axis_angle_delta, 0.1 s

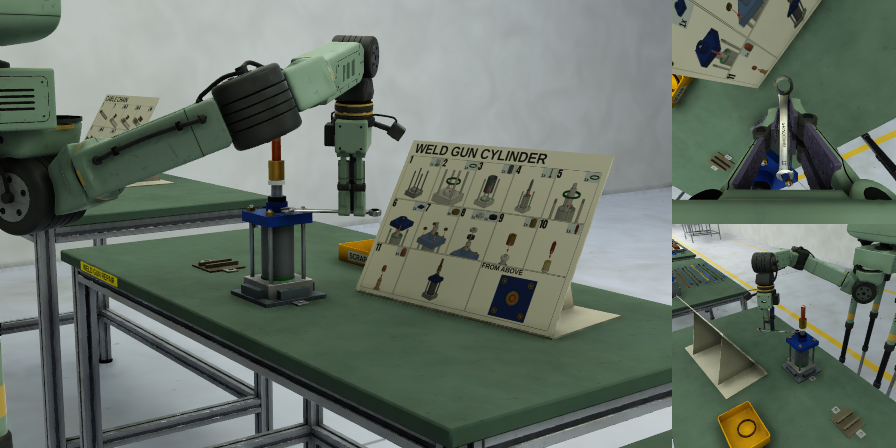R 739 -52 173, 5 9 -99, -67 -73 -10, 12. Base. Camera -193 -1353 408, 56 81 -17, 82 -57 0

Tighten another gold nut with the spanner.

position: 0.0 0.0 0.0; gripper: 0.0
base: 0.0 0.0 0.0
